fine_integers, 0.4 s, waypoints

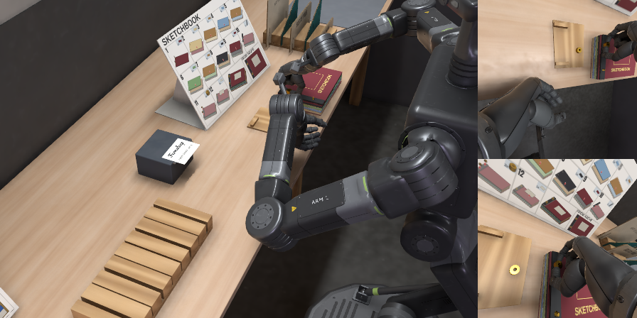R 478 -322 40, 0 0 -100, 94 -35 0, 4, tips 18 33 106, 18 60 108, 6 45 62, -10 43 56, -22 42 51. L 321 -135 89, -57 -73 -38, -57 1 82, 18, tips 15 -30 125, 21 -64 126, 4 -63 126, -12 -64 122, -27 -66 109. Base. Camera 5 1027 1016, 33 -68 -66, -90 -43 0
47783,-32220,3990,-25803,-17862,-47,428,1768,3309,10622,1850,5985,10814,649,4489,6246,-1011,4332,5574,-2195,4165,5076,32132,-13518,8871,16583,-10544,-1228,1848,1502,-2992,12472,2073,-6354,12558,396,-6325,12561,-1218,-6375,12187,-2717,-6580,10945,0,0,0

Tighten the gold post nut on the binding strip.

47766,-32256,3984,-25804,-17848,-36,1060,1748,2809,10610,1862,6500,10778,650,4442,6443,-1017,4245,5767,-2174,4116,5223,32138,-13545,8860,16584,-10544,-1227,1835,1494,-3004,12471,2075,-6349,12559,397,-6392,12561,-1217,-6442,12186,-2725,-6586,10944,6,5,3
